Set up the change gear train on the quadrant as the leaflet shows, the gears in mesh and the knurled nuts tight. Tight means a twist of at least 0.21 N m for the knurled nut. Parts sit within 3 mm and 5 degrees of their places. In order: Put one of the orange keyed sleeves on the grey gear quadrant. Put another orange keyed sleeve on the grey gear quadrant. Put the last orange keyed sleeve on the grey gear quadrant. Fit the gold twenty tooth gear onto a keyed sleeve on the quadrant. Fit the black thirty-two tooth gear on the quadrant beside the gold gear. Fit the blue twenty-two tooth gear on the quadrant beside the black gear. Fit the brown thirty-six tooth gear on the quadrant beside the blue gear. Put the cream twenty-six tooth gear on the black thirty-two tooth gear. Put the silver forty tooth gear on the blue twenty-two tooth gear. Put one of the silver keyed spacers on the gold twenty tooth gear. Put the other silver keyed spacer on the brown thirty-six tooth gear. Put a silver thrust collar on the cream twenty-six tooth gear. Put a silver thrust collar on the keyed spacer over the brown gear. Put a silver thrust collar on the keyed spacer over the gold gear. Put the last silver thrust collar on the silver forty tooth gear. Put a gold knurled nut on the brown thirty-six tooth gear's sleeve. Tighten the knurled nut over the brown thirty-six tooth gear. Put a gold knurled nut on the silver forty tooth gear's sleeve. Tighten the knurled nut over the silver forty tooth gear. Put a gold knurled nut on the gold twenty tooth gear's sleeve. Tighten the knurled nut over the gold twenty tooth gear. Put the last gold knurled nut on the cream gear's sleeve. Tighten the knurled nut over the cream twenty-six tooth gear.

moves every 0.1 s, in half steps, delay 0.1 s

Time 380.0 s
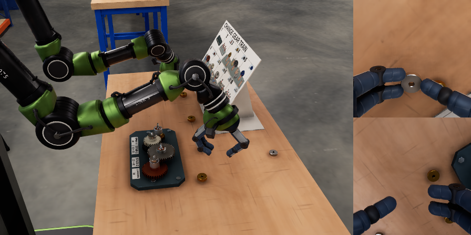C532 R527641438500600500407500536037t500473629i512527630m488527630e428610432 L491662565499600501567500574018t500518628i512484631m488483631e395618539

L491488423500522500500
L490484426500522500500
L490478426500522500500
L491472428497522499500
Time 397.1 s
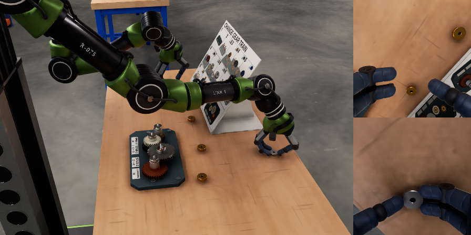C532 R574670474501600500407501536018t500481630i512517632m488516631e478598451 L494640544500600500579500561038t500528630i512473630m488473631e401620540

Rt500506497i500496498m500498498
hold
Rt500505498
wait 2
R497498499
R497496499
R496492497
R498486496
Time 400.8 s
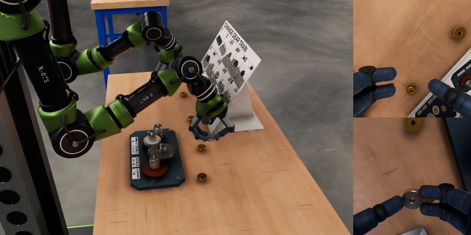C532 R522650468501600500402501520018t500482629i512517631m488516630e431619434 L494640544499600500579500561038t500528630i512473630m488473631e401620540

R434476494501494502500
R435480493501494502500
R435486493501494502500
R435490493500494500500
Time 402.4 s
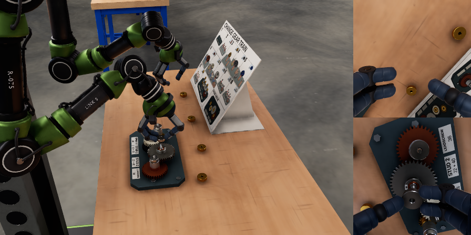C532 R486647464501600500400501509018t500482629i512516631m488516630e403617416 L494640544499600500579500561038t500528630i512473630m488473631e401620540

hold
hold
hold
R497500499t500503499i500498500
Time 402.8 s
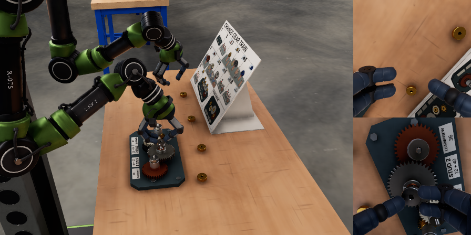C532 R486649465500600500400500509013t500484628i512514629m488514629e403617415 L494640544499600500579500561038t500528630i512473630m488473631e401620540

Rm500499500
Rt500503502i500497502m500497502
Rt500503502
Rt500503501i500496501m500497501
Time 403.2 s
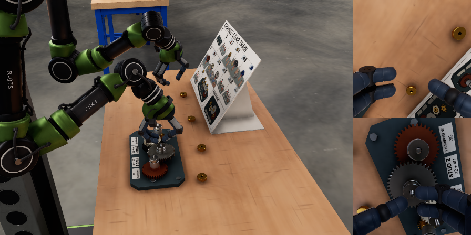C532 R486649465500600500400500509008t500487628i512512630m488512629e403617415 L494640544499600500579500561038t500528630i512473630m488473631e401620540

Rt500505500i500495500m500495500
R498498501t500505500i500495500m500495500
R498492501t500505500i500496500m500495500e500492500 L497490499e500492500
R498478501t500501499i500499499m500499499e500480500 L497478499e500480500
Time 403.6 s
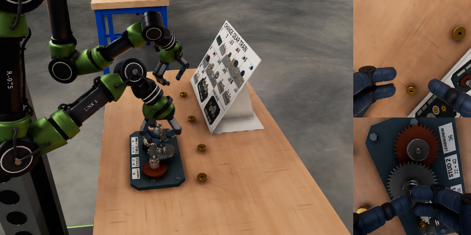C532 R486649465500600500400500509000t500492629i512507631m488508631e403617415 L494640544499600500579500561038t500528630i512473630m488473631e401620540

R497462499t500503498i500497499m500498499e500462500 L498460501e500464500
R497446499t500504497i500496498m500497498e500452500 L498446501e503452501
R497434499t500504498m500497499e503446501 L498434501e506446499
R497432499e504444503 L497432499e506444499
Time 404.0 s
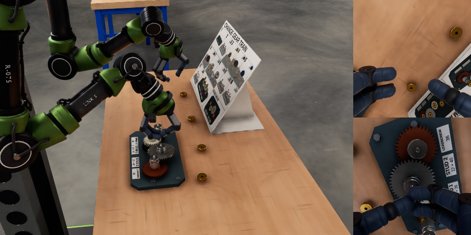C532 R486645465500600500400500509000t500495628i512504630m488505630e403613415 L494635544499600500579500561038t500528630i512473630m488473631e402615540

R498436501e503444501 L499434498e504444500
R498440501e501444502 L499440498e502444499
R498442501e500444500 L498442501e500444500
R497444499e500444500 L498444501e500444500
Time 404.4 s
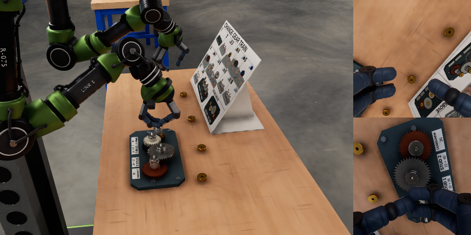C532 R486634465500600500400500509000t500495628i512503630m488504630e403604415 L494625544500600500579500561038t500528630i512473630m488473631e402607540

R497444499e500444500 L498444501e500444500
R497444499e500444500 L497444499e500444500
R499444498e500444500 L497444499e500444500
R500446500e500444500 L497446499e498444501
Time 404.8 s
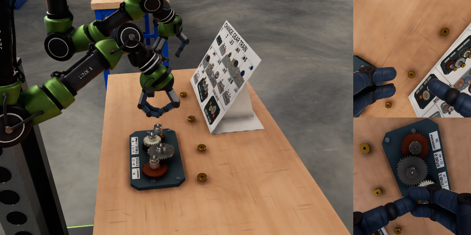C532 R486625465500600500400500509000t500495628i512503630m488504630e403595415 L494616544499600500579500561038t500528630i512473630m488473631e402598540

R498452501e497442499 L497452499e496444500
R498466501e496452497 L497466499e494452501
hold
hold
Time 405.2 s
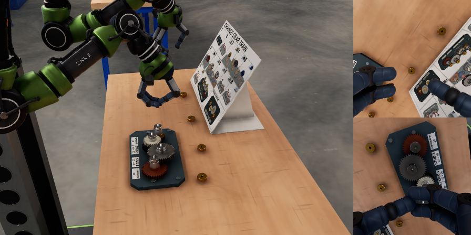C532 R486618465500600500400500509000t500495628i512503630m488504630e403587415 L494608544499600500579500561038t500528630i512473630m488473631e402589540

hold
hold
Rt500502499i500498499
Rt500498503i500503503m500503503
R497498499t500475518i500524517m500524517
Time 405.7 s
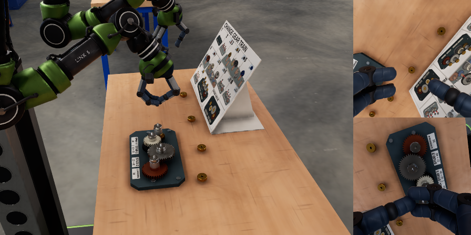C532 R486617465500600500400500509000t500495628i512504630m488504630e403585415 L494608544499600500579500561038t500528630i512473630m488473631e401587540

Rt500448521i500552520m500544522
Rt500440513i500559513m500552515
Rt500452501i500546502m500546502
Ri500526496m500530496
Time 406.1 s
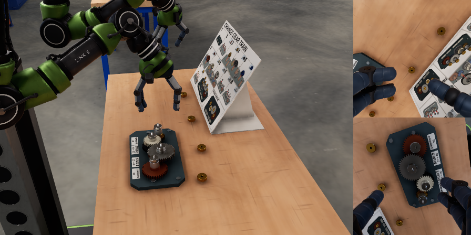C532 R486617465500600500400500509094t500442649i512556651m488551652e403585415 L494608544500600500579500561038t500528630i512473630m488473631e401587540

Rt500489497i500512496m500517495
Ri500506498
R499500498t500502499i500499499m500500498
R507504492500506500500t500511500i500489500m500490500
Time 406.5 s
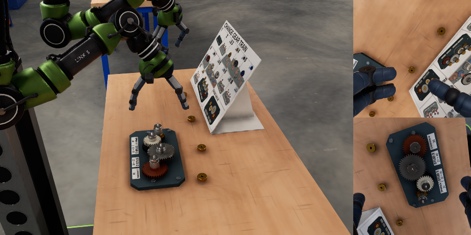C532 R486617465500600500400500509126t500425646i512573647m488573647e403585415 L494608544499600500579500561038t500528630i512473630m488473631e401587540

R517512484500512500500t500512500i500488500m500488500
R532520474500522500500t500511500i500489500m500488500
R545526465500530500500t500511499i500490499m500489499
R555532459500534500500t500511500i500489500m500489500
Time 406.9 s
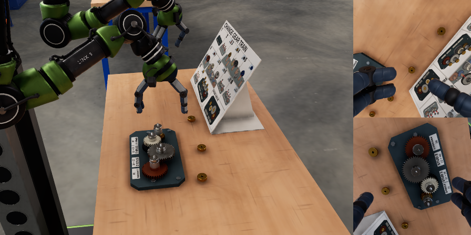C532 R489619462500600500401500516104t500439646i512560647m488559647e403585416 L494607544500600500579500561038t500528630i512473630m488473631e401587540

R562536458499538498500t500511500i500489500m500488500
R563540457499538498500t500512500i500488500m500488500
R564540459499538498500t500511500i500488500m500488500
R562540458499538498500t500511500i500488500m500488500
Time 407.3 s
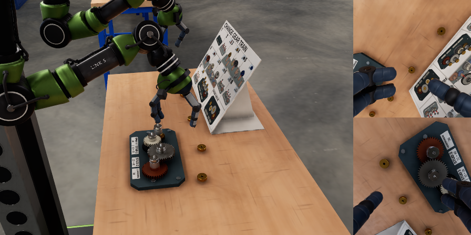C532 R499625456500600500407500536076t500453646i512546647m488545647e407586422 L494608544500600500579500561038t500528630i512473630m488473631e401587540

R560538459499538498500t500512500i500488500m500488500
R554540460499536498500t500512500i500488500m500489500
R550546462500534500500t500503500i500498500m500498500
R542556469500530500500t500502500i500498500m500498500
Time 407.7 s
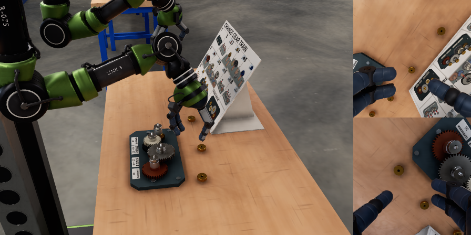C532 R509632449500600500416500554049t500466646i512532647m488532647e413587426 L494608544499600500579500561038t500528630i512473630m488473631e401587540

R537564476499524498500t500502500i500498500m500498500
R526572484499518498500t500507499i500495499m500495499
R517574489t500501500i500499500m500499500
R507572492t500504499i500497499m500497499
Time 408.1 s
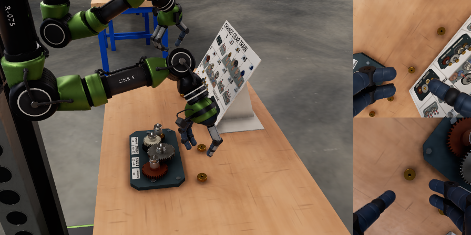C532 R515642445500600500423500564043t500470645i512530646m488529646e419588429 L494607544499600500579500561038t500528630i512473630m488473631e401587540

R504564495t500499500i500499500m500500501
R501550497
R499538498t500499500
R497526499
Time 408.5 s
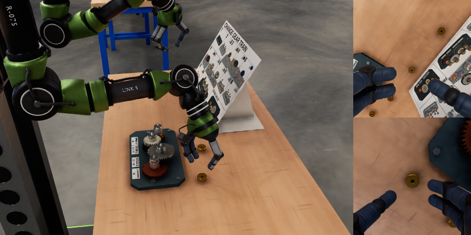C532 R516652445500600500424500565042t500470645i512529646m488529647e420588429 L494607544500600500579500561038t500528630i512473630m488473631e401587540

R497518499
R497510499
hold
hold
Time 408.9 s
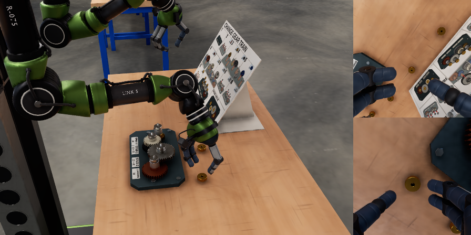C532 R516655445501600500424501565042t500470645i512529646m488529647e421588429 L494607544499600500579500561038t500528630i512473630m488473631e401587540

hold
hold
R498506501
R499516503
R501526502
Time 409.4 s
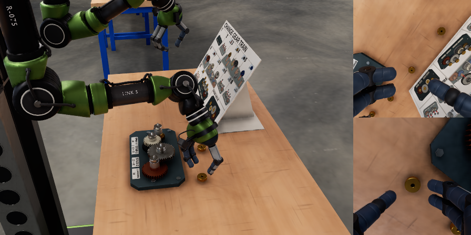C532 R516656445501600500424500565042t500470645i512529646m488529647e421588429 L494607544499600500579500561038t500528630i512473630m488473631e401587540

R503534501
R500536500
R501534502
R499528503
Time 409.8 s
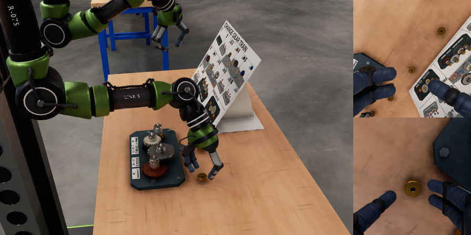C532 R516661445500600500424500565042t500470645i512529646m488529647e422588430 L494607544499600500579500561038t500528630i512473630m488473631e401587540

R499522503
R499516503
R501510502
R500508500
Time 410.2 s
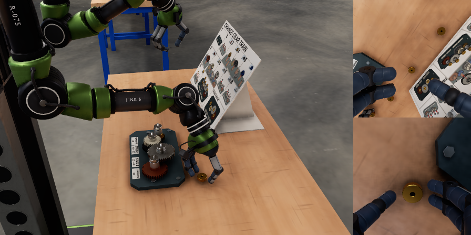C532 R516665445501600500424501565042t500470645i512529646m488529647e423588430 L494607544500600500579500561038t500528630i512473630m488473631e401587540

R500506500
hold
hold
Rm500500499
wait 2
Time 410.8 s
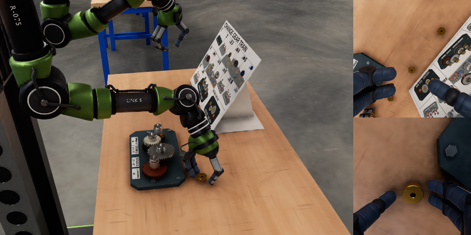C532 R517666445501600500424500565042t500470645i512529646m488529647e424588430 L494607544499600500579500561038t500528630i512473630m488473631e401587540

hold
Rt500504500i500496500m500496500
hold
Rt500504500i500496500m500496500
Rt500504500i500496500m500496500
Rt500504500i500496500m500496500
Rt500504500i500496500m500496500
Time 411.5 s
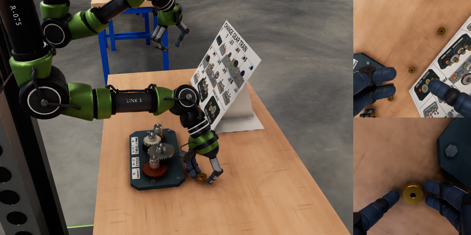C532 R517666445501600500424501565032t500475645i512524646m488524646e424588430 L494607544499600500579500561038t500528630i512473630m488473631e401587540

Rt500504500i500496500m500496500
Rt500504500i500496500m500496500
Rt500504500i500496500m500496500
Rt500501500i500499500m500496500
Rt500499500i500501500m500496500
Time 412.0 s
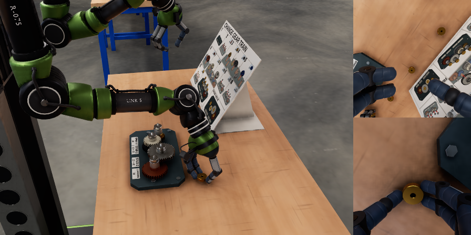C532 R517666445501600500424501565022t500480645i512520647m488519646e424588430 L494607544499600500579500561038t500528630i512473630m488473631e401587540

Rm500496500
Rt500503499i500497499m500499499
Rt500508498i500494499m500497499
Ri500495499m500498499
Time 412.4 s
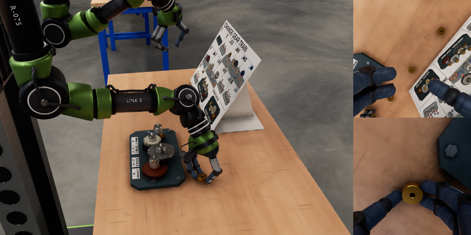C532 R517666445501600500424501565022t500479645i512519646m488517646e424588430 L494607544499600500579500561038t500528630i512473630m488473631e401587540

Rm500497499
Rt500507497i500494498m500495498
R498498501t500508497i500493498m500494498
R497490499
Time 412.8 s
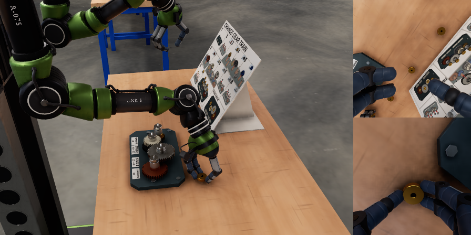C532 R517666445501600500424501565020t500481645i512519647m488517646e424588430 L494607544499600500579500561038t500528630i512473630m488473631e401587540

R497482499i500492498
R496466500
R496456502
R495446503500498500500
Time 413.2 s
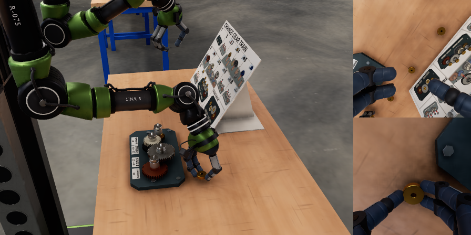C532 R516663445501600500424501565019t500482645i512519647m488517646e423588430 L494607544499600500579500561038t500528630i512473630m488473631e401587540

R492444502500496500500
R483446502500490500500
R476448501498486501500t500509498i500491497m500493498
R470452502498480501500t500510497i500490497m500492498
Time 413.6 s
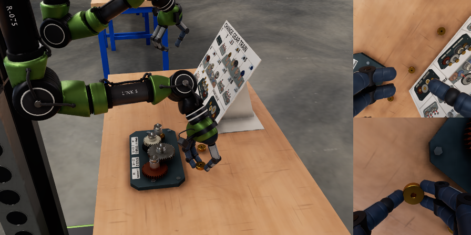C532 R515655446501600500422501563019t500482645i512519647m488517646e420588429 L494607544499600500579500561038t500528630i512473630m488473631e401587540

R466454504500476500500t500511496i500489496m500491497
R462456504500474500500
R461456507500472500500
R456458507501472502500
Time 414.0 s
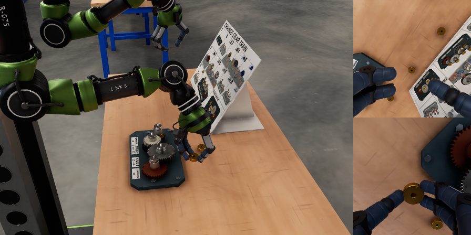C532 R510647446501600499415501553019t500482645i512519647m488516646e414587427 L494607544499600500579500561038t500528630i512473630m488473631e401587540

R454462506501468502500
R452470507500466500500
R449478507500464500500
R447486507498464501500
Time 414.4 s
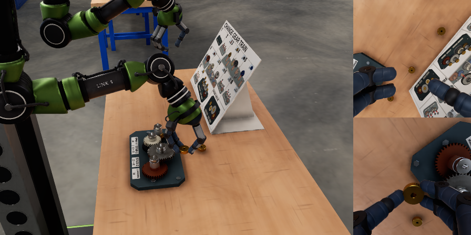C532 R503642448500600499407501537019t500482645i512519647m488516646e407586424 L494607544499600500579500561038t500528630i512473630m488473631e401587540

R447492507500464500500
R447498507500464500500
R447500507500462500500
R446500508500462500500
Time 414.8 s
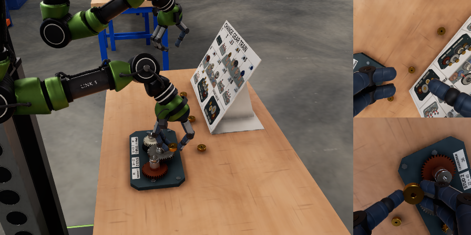C532 R495641449500600499402500518019t500482645i512519647m488516646e399585420 L494607544499600500579500561038t500528630i512473630m488473631e401587540

R447498510501462502500
R445498511501464502500
R447498512500464500500
R455508510500470500500
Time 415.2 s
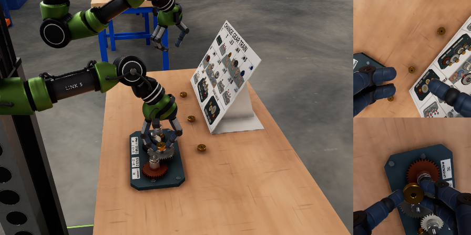C532 R487641450500600499400500498019t500482645i512519647m488516646e391582416 L494607544499600500579500561038t500528630i512473630m488473631e401587540

R467516506500476500500
R481520503
R490520498
R497516499
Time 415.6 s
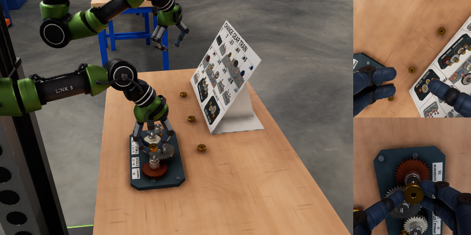C532 R482643451500600499401500485019t500482645i512519647m488516646e387580413 L494607543500600500579500561038t500528630i512473630m488473631e401587540

hold
hold
hold
hold
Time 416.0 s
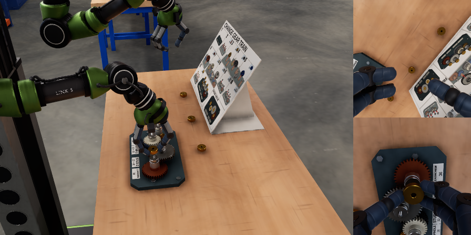C532 R482645451500600499401500485019t500482645i512519647m488516646e386580413 L494607544499600500579500561038t500528630i512473630m488473631e401587540

R498502501499500503500
hold
R500504500498500505500
R502506499
R502506499
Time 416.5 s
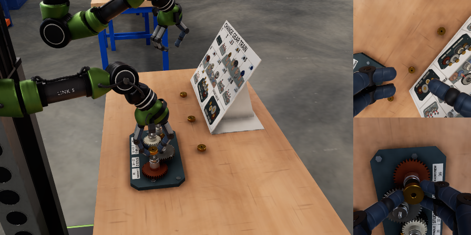C532 R482645451498600498401498485019t500482645i512519647m488516646e387580414 L494607544500600500579500561038t500528630i512473630m488473631e401587540

R500506500
R498506501
hold
R496504500
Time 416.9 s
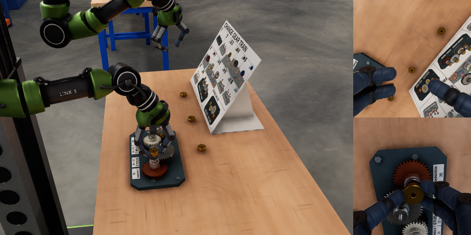C532 R482647451497600498401497485019t500482645i512519647m488516646e388581414 L494607544499600500579500561038t500528630i512473630m488473631e401587540

hold
R497504499
hold
hold
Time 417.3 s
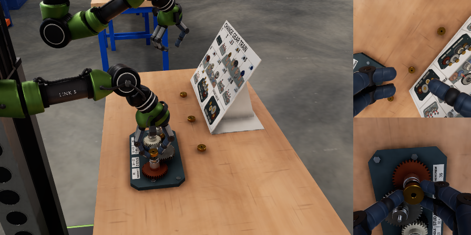C532 R482647451497600498401497485018t500482645i512519646m488516646e388581414 L494607544500600500579500561038t500528630i512473630m488473631e401587540

R500502500
Rt500510497i500488496
hold
hold
